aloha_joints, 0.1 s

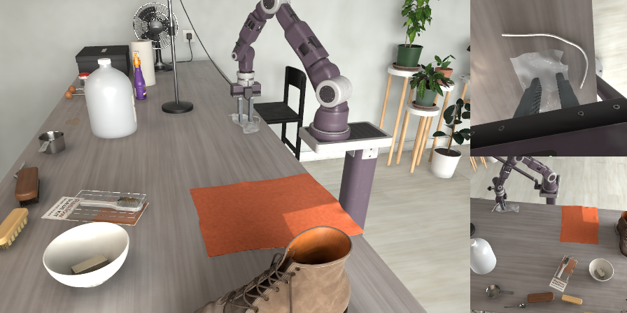R joints 55 39 0 106 0 35 33, 297 -348 13, 0 0 -100, -100 -3 0, 28. Camera 631 966 510, -19 -88 -44, -98 22 0
[0.959, 0.685, -0.003, 1.854, 0.006, 0.607, 0.578, 0.25]

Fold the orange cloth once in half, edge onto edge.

[0.999, 0.723, 0.001, 1.767, -0.007, 0.650, 0.553, 0.25]
